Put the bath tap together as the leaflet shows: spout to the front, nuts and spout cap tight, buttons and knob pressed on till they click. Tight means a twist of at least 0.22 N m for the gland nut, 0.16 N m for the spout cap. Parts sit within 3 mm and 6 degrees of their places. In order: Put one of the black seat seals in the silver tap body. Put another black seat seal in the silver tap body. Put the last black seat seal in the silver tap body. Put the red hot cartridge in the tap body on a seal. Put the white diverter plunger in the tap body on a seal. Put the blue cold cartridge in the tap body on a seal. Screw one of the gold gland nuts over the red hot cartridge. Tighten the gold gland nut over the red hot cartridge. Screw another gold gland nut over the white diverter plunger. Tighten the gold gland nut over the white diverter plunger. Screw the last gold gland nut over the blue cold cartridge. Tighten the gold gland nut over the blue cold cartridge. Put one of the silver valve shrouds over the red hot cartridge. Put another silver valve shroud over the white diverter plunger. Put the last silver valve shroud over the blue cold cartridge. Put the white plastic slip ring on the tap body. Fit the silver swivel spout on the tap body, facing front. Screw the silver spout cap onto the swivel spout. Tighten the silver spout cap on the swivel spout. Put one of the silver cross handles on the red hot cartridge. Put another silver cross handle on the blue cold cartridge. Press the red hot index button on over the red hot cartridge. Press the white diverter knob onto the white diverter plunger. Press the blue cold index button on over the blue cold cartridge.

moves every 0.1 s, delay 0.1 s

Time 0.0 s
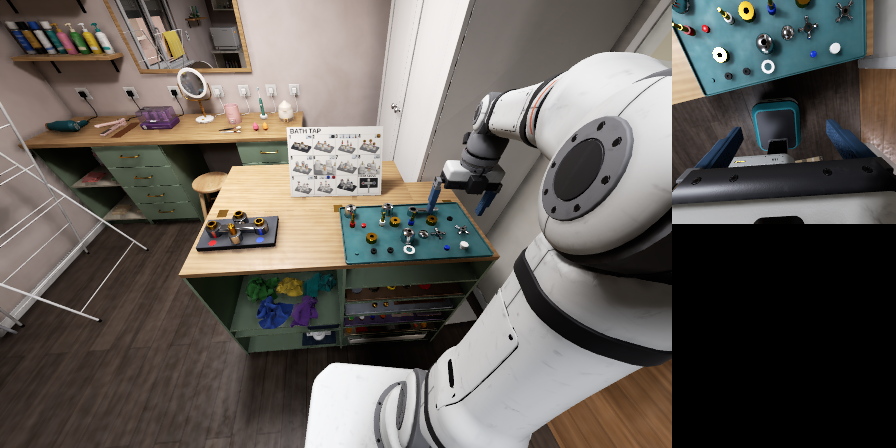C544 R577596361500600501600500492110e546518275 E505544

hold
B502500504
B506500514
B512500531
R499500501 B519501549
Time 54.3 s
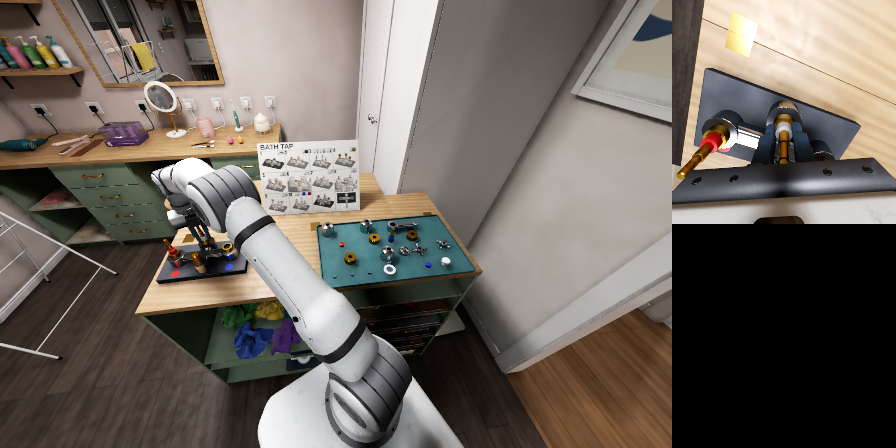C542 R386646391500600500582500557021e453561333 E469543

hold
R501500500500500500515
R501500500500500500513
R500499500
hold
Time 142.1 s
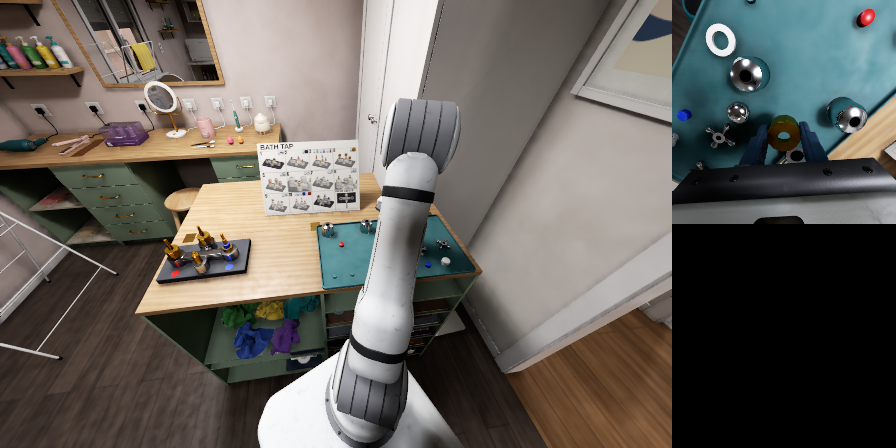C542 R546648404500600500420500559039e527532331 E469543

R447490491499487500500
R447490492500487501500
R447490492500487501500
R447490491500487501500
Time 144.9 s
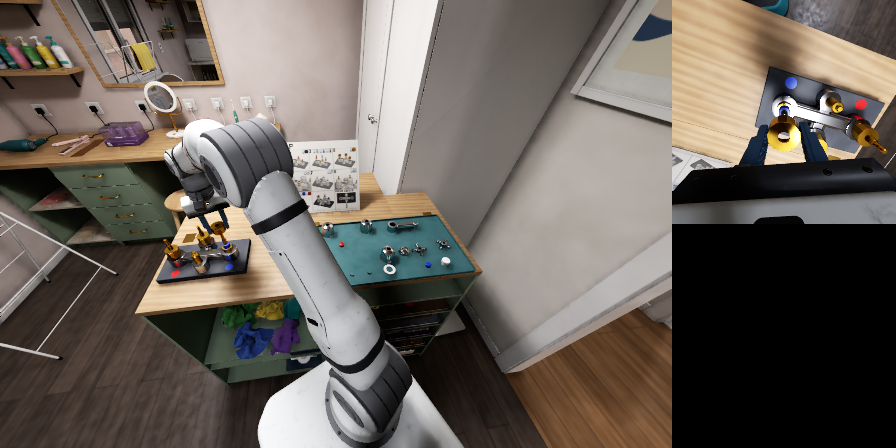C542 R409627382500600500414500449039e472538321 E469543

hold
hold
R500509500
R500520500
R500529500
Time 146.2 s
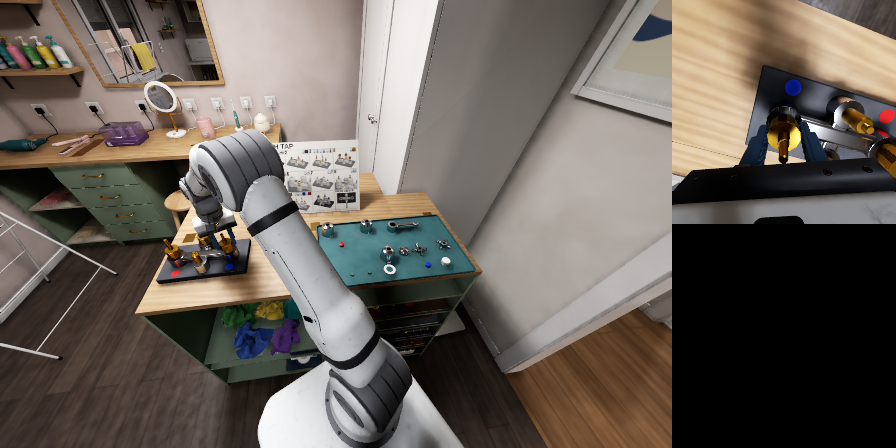C542 R409646382500600500414500449039e468543325 E469543

R501500500500522500500
R501500500500545500500
R501500500500554500500
R501500500500555499500
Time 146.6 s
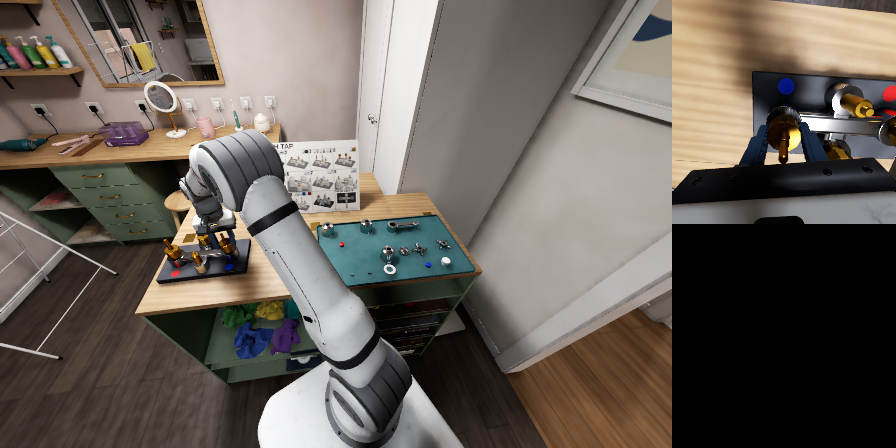C542 R409646382500600500401500490039e468543325 E469543

R501500500500555499500
R501500500501555499500
R501500500501555499500
R501500500500555499500
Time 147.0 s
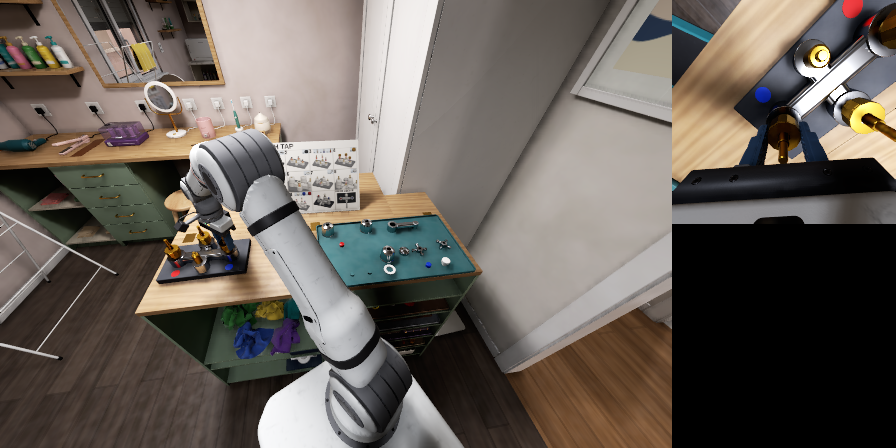C542 R409646382499600500425499567039e468543325 E469543

R501500500500555499500
R501500500500555499500
R501500500500555499500
R501500500500555499500
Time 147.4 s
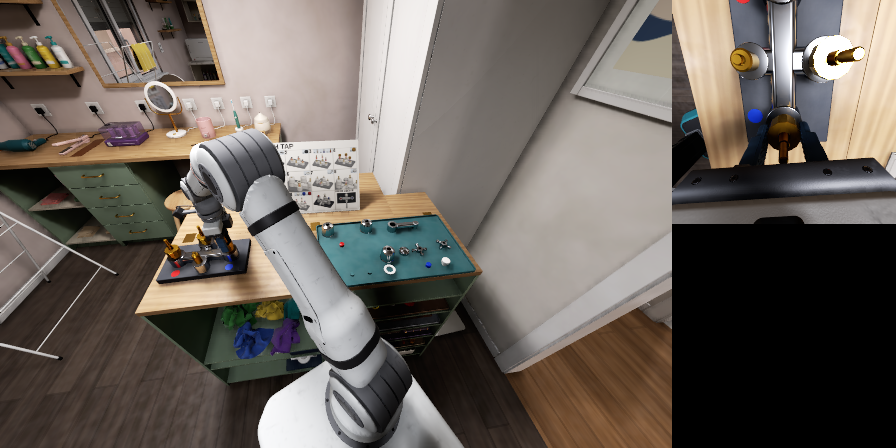C542 R409646382499600500499500600039e468543325 E469543

R501500500500555498500
R501500500500555498500
R501500500500555499500
R501500500500555499500
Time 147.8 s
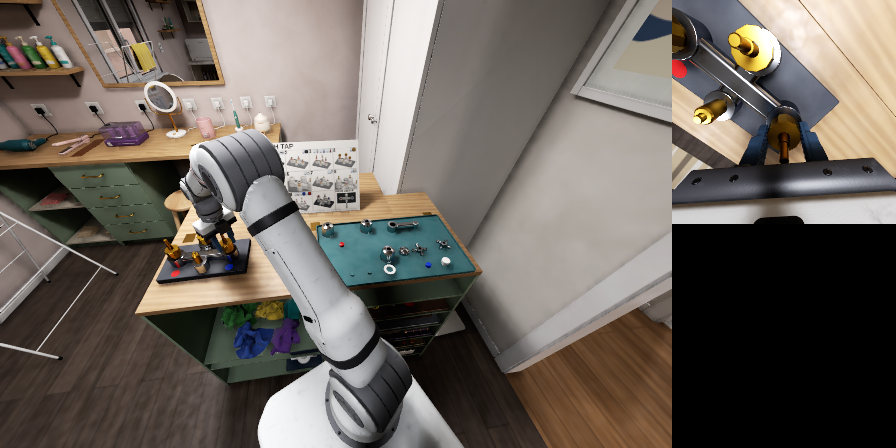C542 R409646382499600500565500576039e468543325 E469543

R501500500500555499500
R501500500500555499500
R501500499500555499500
R501500499500555499500
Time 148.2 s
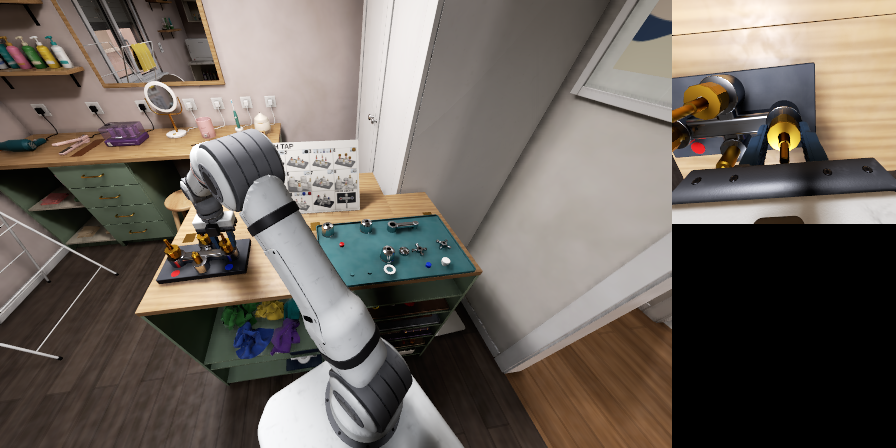C542 R409646382499600500600501493039e468543325 E469543

R501500499500554498500
R501500499500554498500
R501500499500555498500
R501500499500555499500
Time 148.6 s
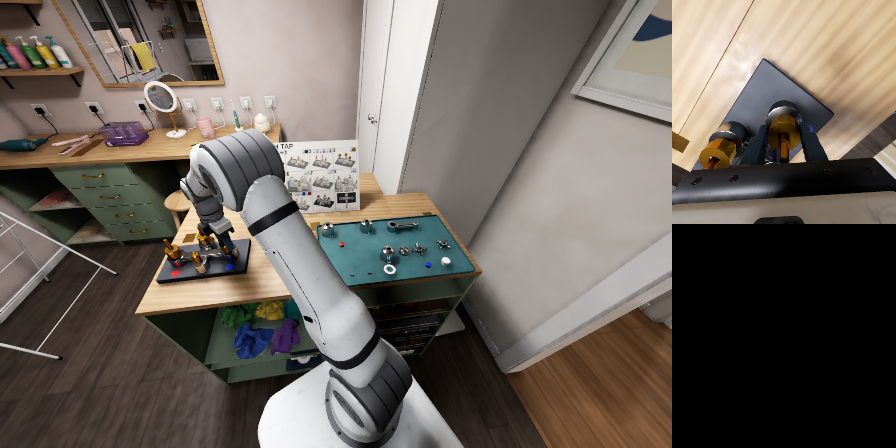C542 R409646382499600500563501422039e468543325 E469543

R501500499500555499500
R501500499500555499500
R501500499500555499500
R501500500500551499500
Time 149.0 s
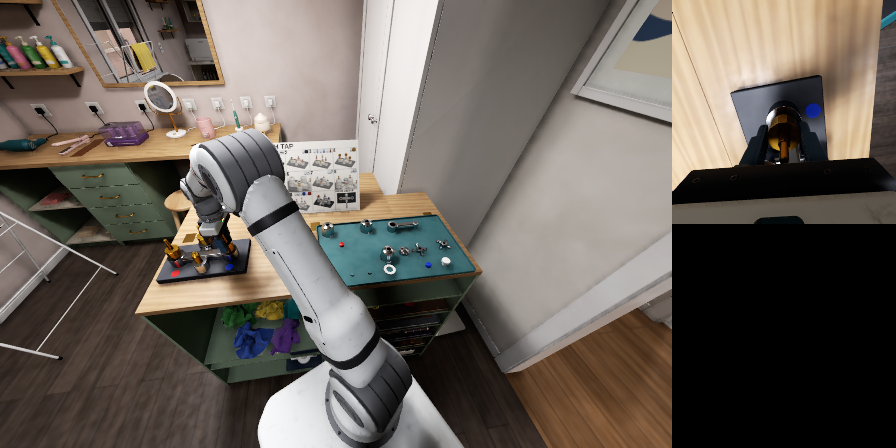C542 R409646382499600501485500401039e468543325 E469543

R501500500499532499500
R501500500499512499500
hold
hold
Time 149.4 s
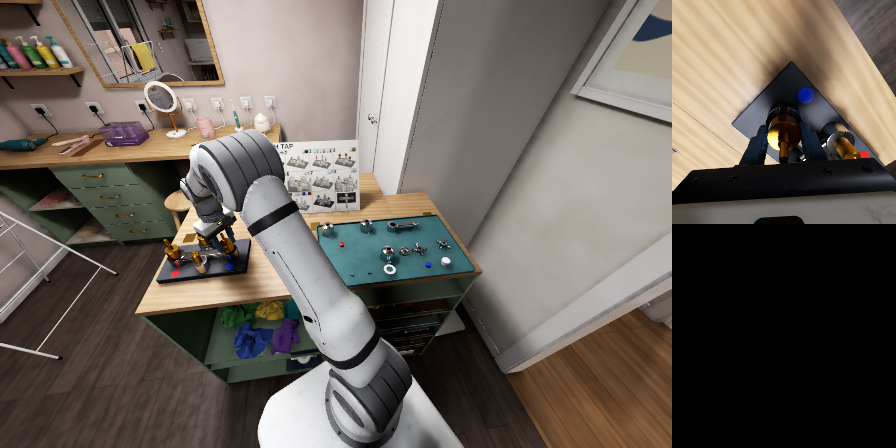C542 R409646382499600500448500415039e468543325 E469543

R501501500500499499514
R501501500500499499507
hold
hold
hold
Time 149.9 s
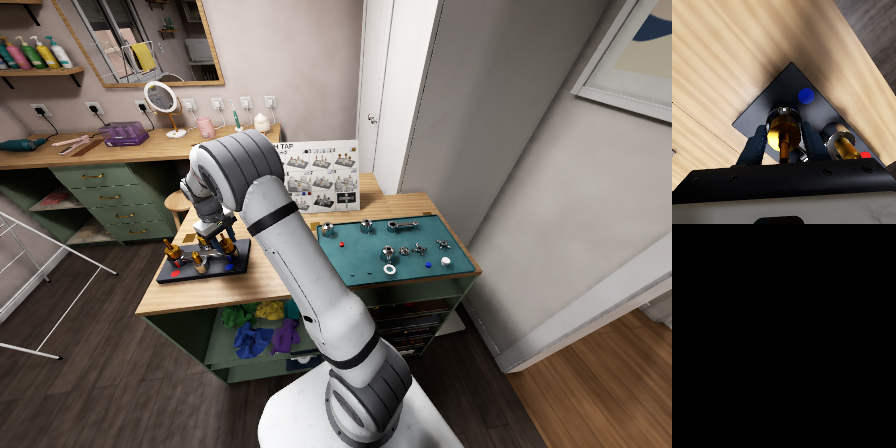C542 R409646382500600500448500414046e468543326 E469543

R499498500
R499498500500496500500
R500498500499478500500
R500499500499458501500
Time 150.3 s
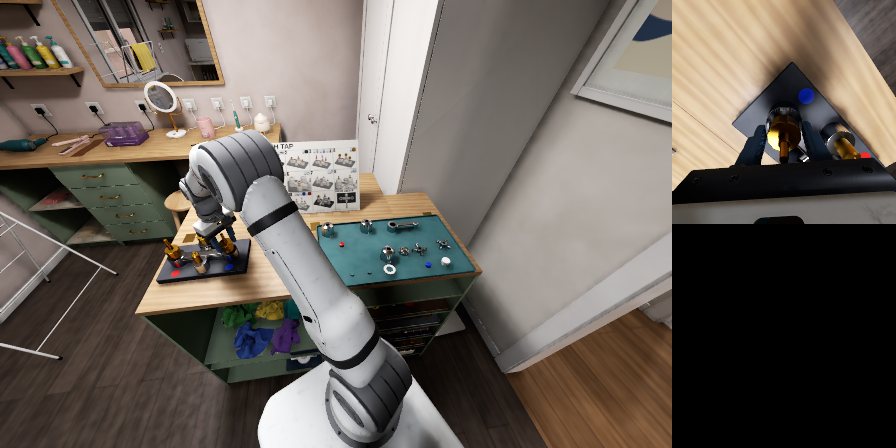C542 R409646382500600500450500413046e468543325 E469543

R500500500500448501500
R500500500500447500500
R500499500499447500500
R500500500499446500500
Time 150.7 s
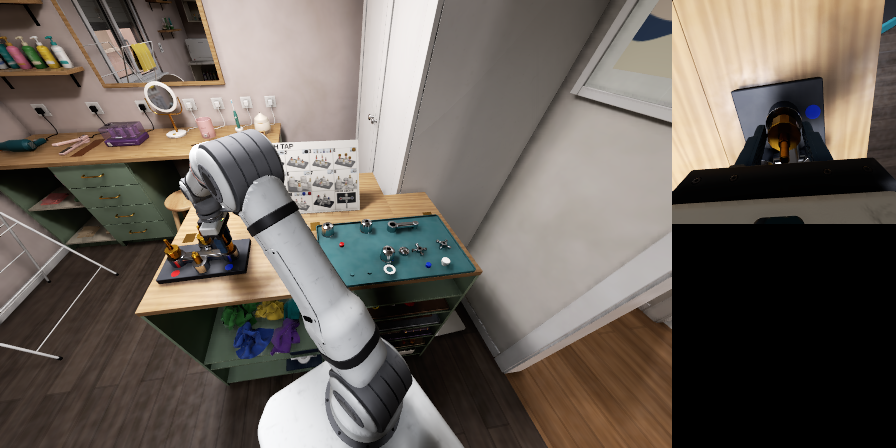C542 R409646382500600500528500404046e468543326 E469543

R500500500500446501500
R500500499500447501500
R500499500499447500500
R500500500499447500500
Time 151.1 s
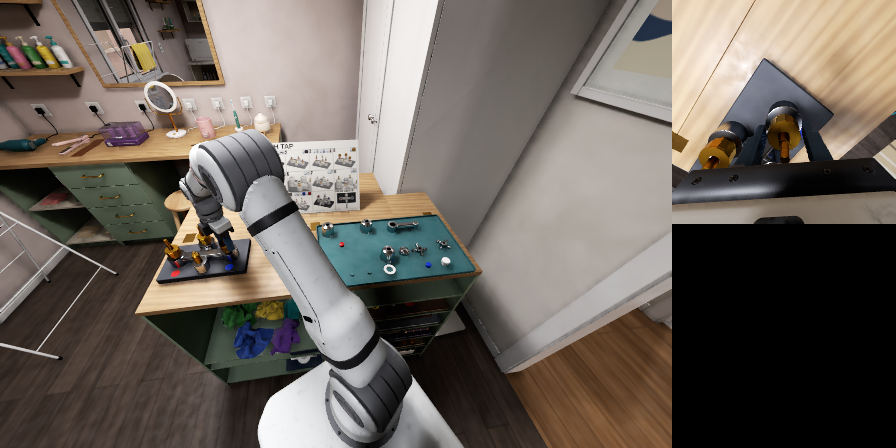C542 R409646382500600500589500454046e468543326 E469543

R500500500500447500500
R501499500500446500500
R500499500499446500500
R500500500499447500500
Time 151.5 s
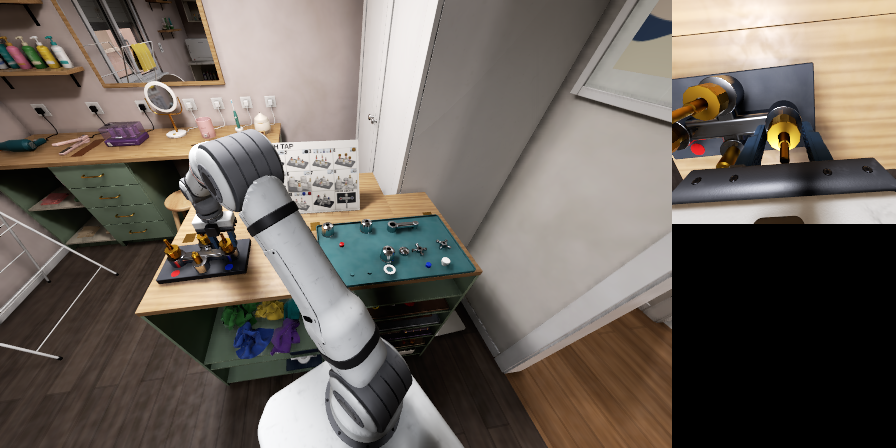C542 R409646382500600500595500533046e468543326 E469543

R500500500500447501500
R500500500500447501500
R500500500500447500500
R500500500499446500500
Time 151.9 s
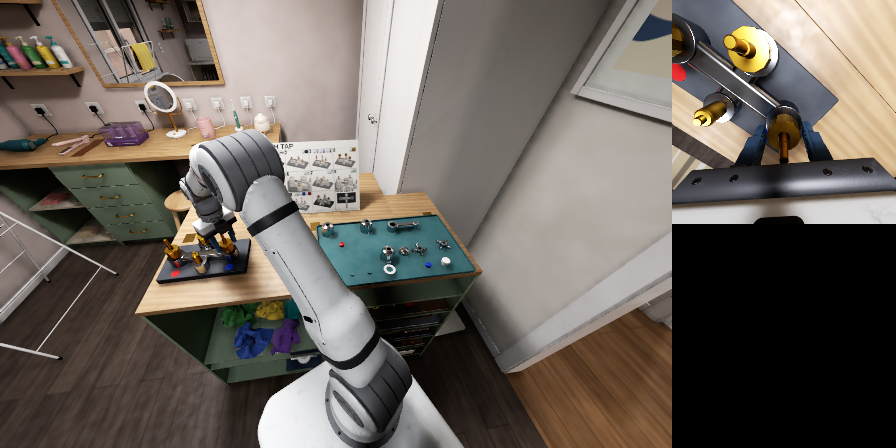C542 R408646383499600500551500586046e468543326 E469543

R500499499499446500500
R501500500500447500500
R500500500500447500500
R500500500500447500500
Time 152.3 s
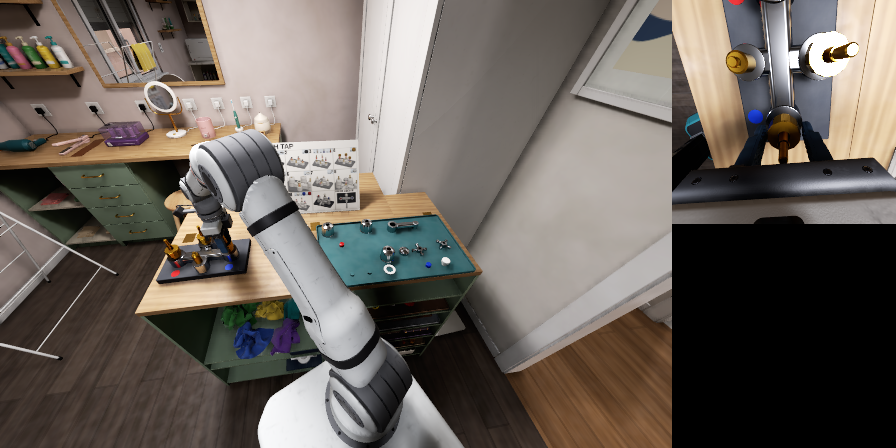C542 R409646382500600500473500596046e468543326 E469543

R500500500500446501500
R500499500499446501500
R500499500499447500500
R500500500500451500500
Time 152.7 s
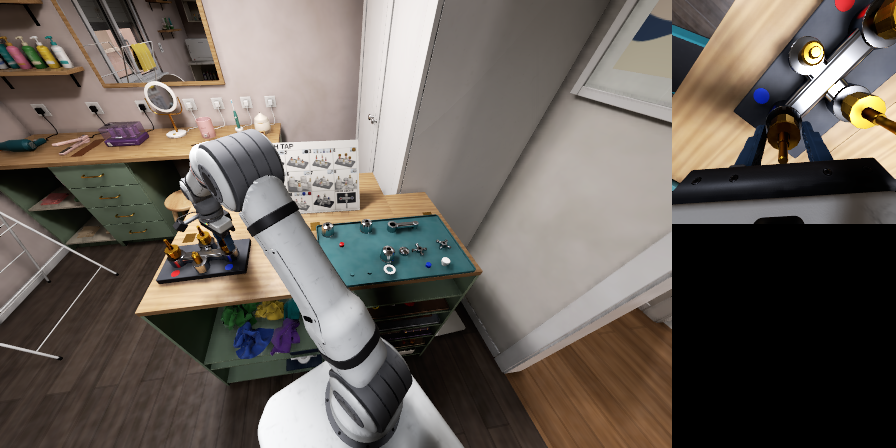C542 R409646383500600500408500538046e468543326 E469543

R500500499500469500500
R500500499500489500500
R500500500
R500500500500500500484
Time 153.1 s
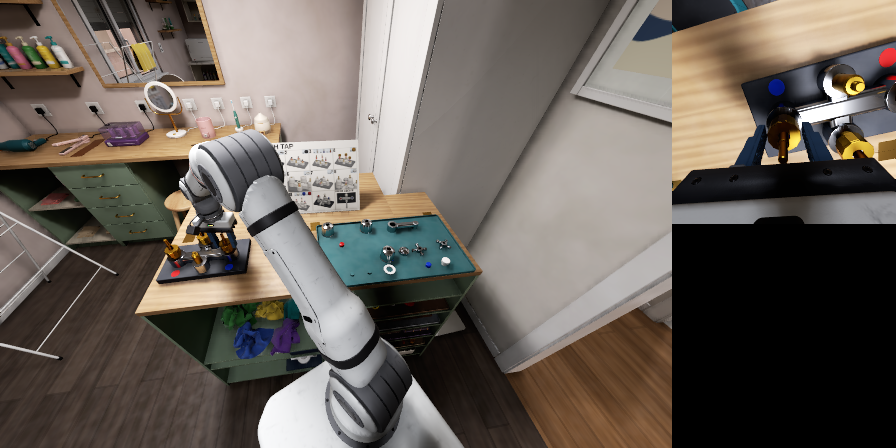C542 R408646382500600500400500502046e468543326 E469543

hold
hold
hold
R500500500500504500500
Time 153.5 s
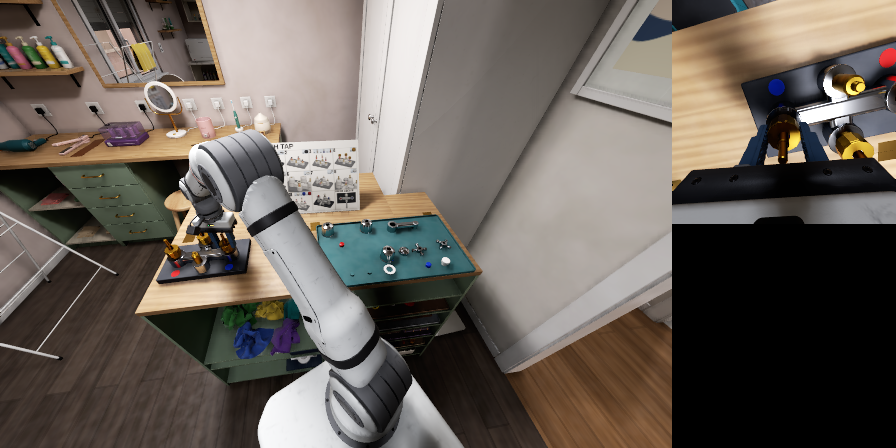C542 R408646382500600500400500502039e468543326 E469543

R500500500500522500500
R500500500500542500500
R500500500501552500500
R500500500501554500500
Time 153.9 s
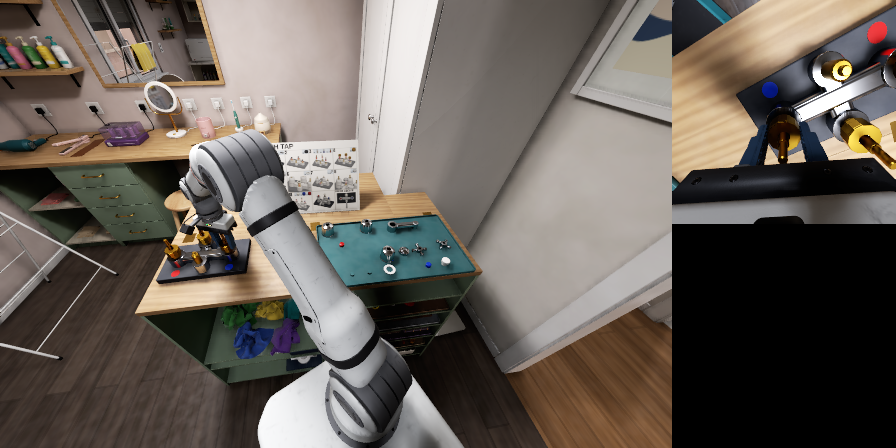C542 R408646382500600500406500533039e468543326 E469543

R501500500501553499500
R501500500501553499500
R501500500501554499500
R501500500500554499500
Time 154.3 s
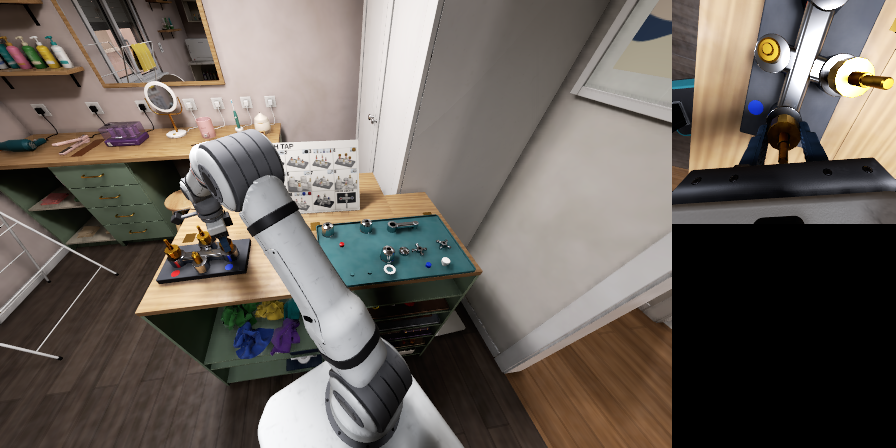C542 R409646382500600500459500591039e468543325 E469543

R501500500500553499500
R501500500501553499500
R501500500501554499500
R501500500501554499500
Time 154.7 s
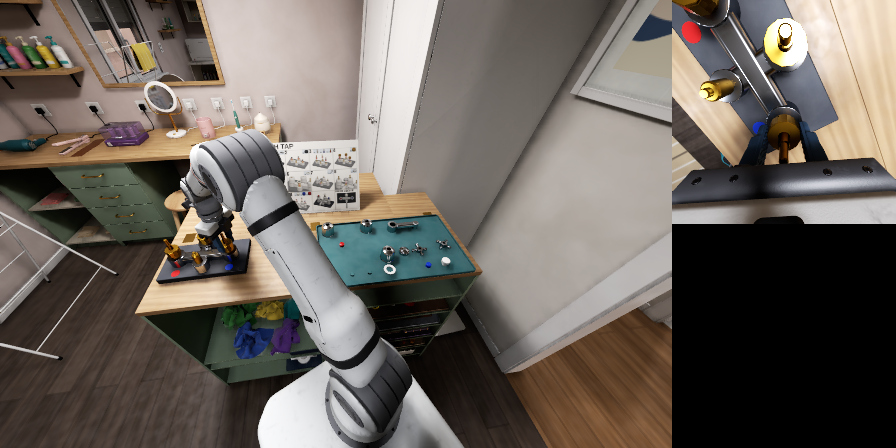C542 R409646382499600500537500593039e468543325 E469543

R501500500501553499500
R501500500500553499500
R501500500500553498500
R501500500500554498500
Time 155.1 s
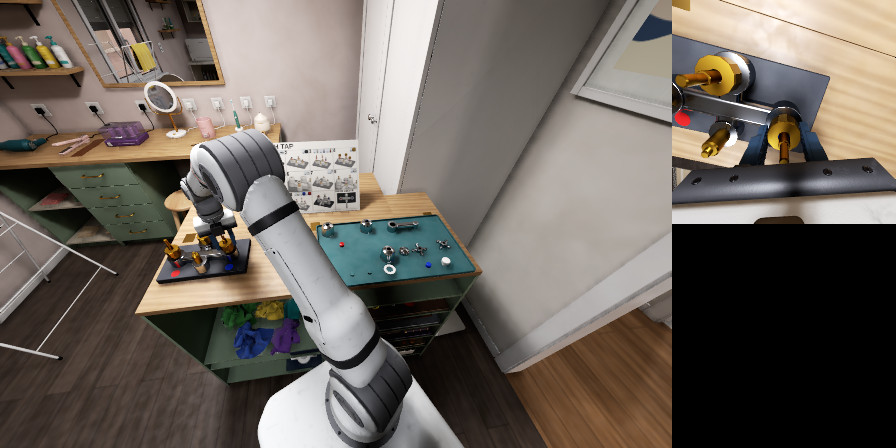C542 R409646382499600500596501528039e468543326 E469543

R501500500501554498500
R501500500501553498500
R501500500500553498500
R500500500500554499500
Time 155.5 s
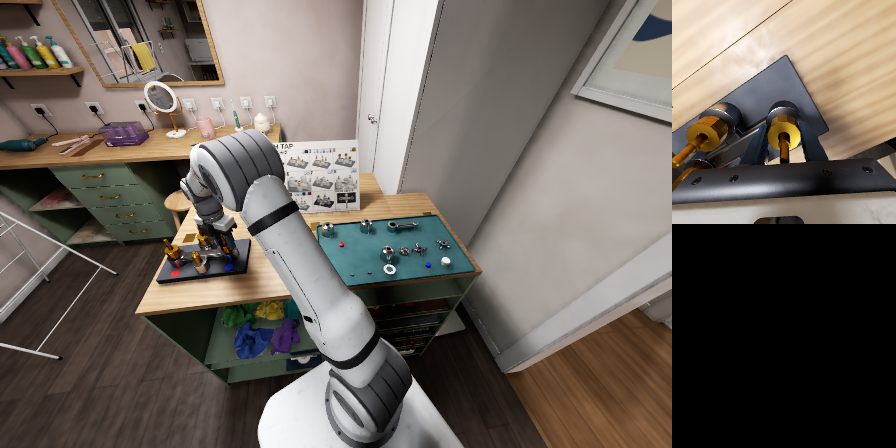C542 R409646383499600500591501459039e468543326 E469543

R500500500500554498500
R500500500500553498500
R500500500500553499500
R500500500500554499500
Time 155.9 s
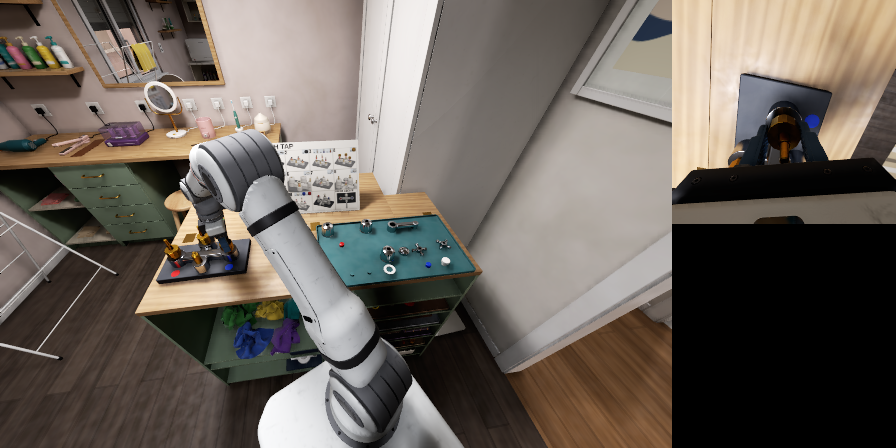C542 R409646382500600500524501403039e468543326 E469543

R500500500500554499500
R500500500500550499500
R500500500500531499500
hold
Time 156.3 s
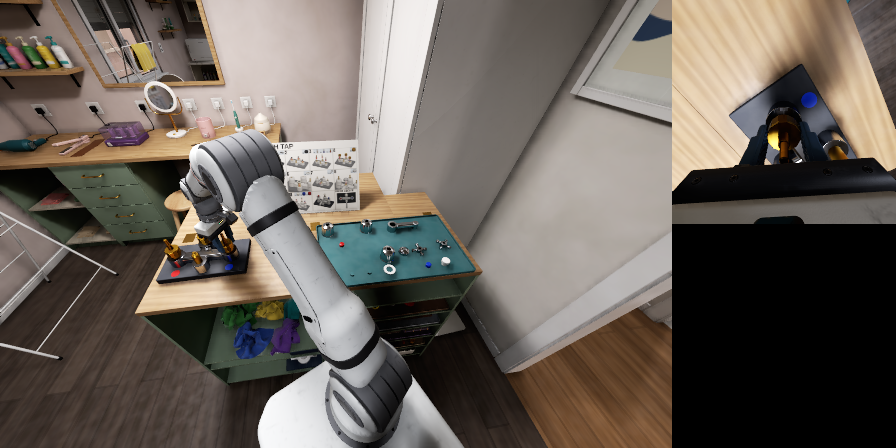C542 R409646382500600500452500412039e468543326 E469543

hold
R500499500500500500500
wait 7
R500499500500500500515
R500498500500500500507
hold
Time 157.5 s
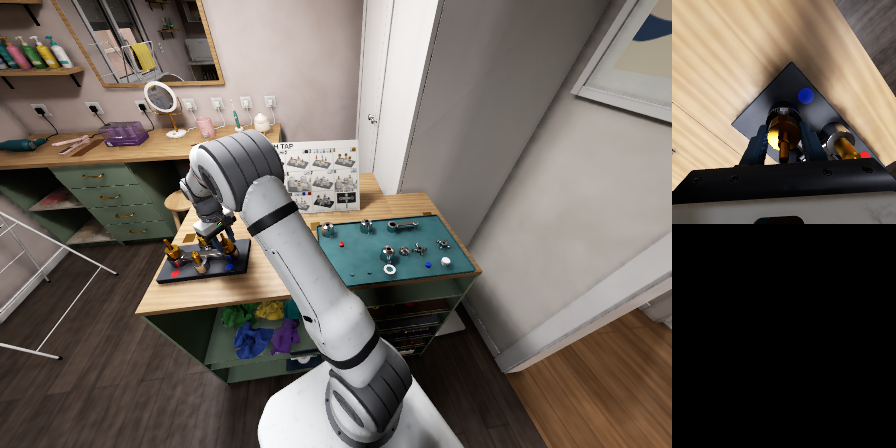C542 R409646382500600500449500414039e468543325 E469543

hold
hold
hold
R500501500500488500500
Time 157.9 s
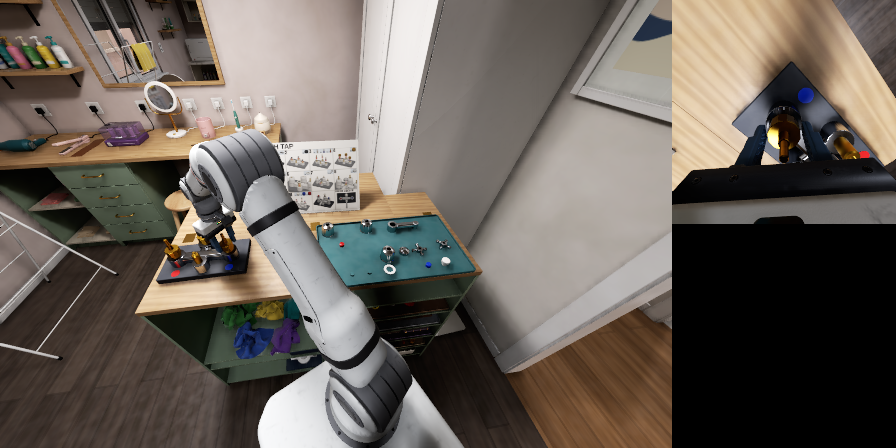C542 R409646382500600500449500414046e468543325 E469543

R500500500500467500500
R500500500499452500500
R500500500499447500500
R501500500500447500500
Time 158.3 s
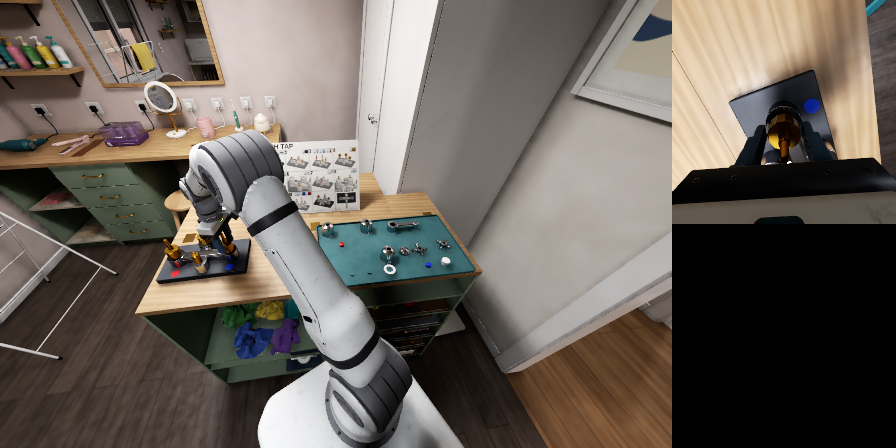C542 R408646382500600500509500400046e468543326 E469543

R500500500500447501500
R500499499499446501500
R500500500499446500500
R500500500500447500500
